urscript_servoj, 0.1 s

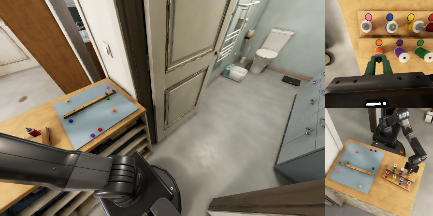R joints -47 44 57 0 79 50, 519 400 121, 0 0 -100, -5 -100 0, 17. Torso joints 396. Base. Head -45 48. Camera -113 -54 576, 47 -47 -74, -71 -71 0
servoj([-0.8226, 0.7619, 0.9983, 0.0024, 1.3849, 0.8710])
rq_move(216)
set_torso([0.396])
set_base([0.000, 0.000, 0.0000])
set_head([-0.7869, 0.8392])

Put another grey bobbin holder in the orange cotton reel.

servoj([-0.8230, 0.7602, 1.0068, 0.0020, 1.3707, 0.8715])
rq_move(177)
set_base([0.000, 0.000, 0.0001])
